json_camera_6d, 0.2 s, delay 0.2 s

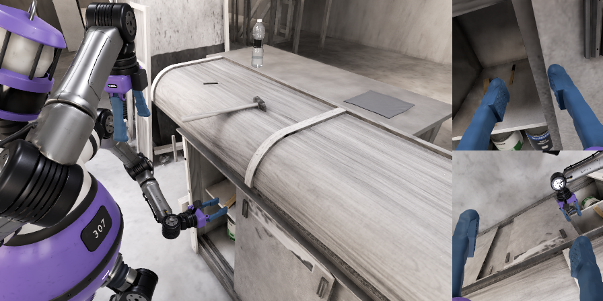R -209 -61 651, 0 83 56, 19 -55 81, 100. L -26 221 1155, 82 -26 52, 58 45 -68, 45. Camera 1091, 0 -83 -56
{"right": {"position": [-0.209, -0.061, 0.651], "rotation": [-0.982, -0.105, 0.156, 0.188, -0.550, 0.814], "gripper": 0.100}, "left": {"position": [-0.026, 0.221, 1.155], "rotation": [0.062, -0.853, -0.518, 0.576, 0.454, -0.680], "gripper": 0.045}}

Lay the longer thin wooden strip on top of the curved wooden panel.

{"right": {"position": [-0.209, -0.061, 0.651], "rotation": [-0.982, -0.104, 0.157, 0.188, -0.550, 0.814], "gripper": 0.100}, "left": {"position": [-0.041, 0.201, 1.221], "rotation": [0.129, -0.873, -0.471, 0.605, 0.445, -0.660], "gripper": 0.045}}
